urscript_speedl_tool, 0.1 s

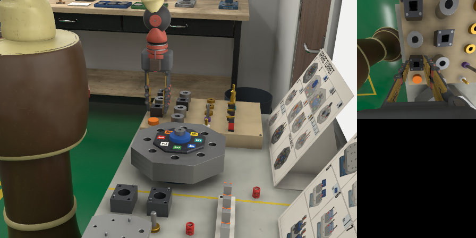R -58 537 1313, 0 100 0, 99 0 -13, 39. Base. Camera 572, 1 41 91, 100 -2 0

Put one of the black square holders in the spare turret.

speedl(in_tool([0.002, 0.003, -0.083, 0.00, 0.00, 0.00]), a=5)
rq_move(199)
set_base([0.000, 0.000, 0.00])
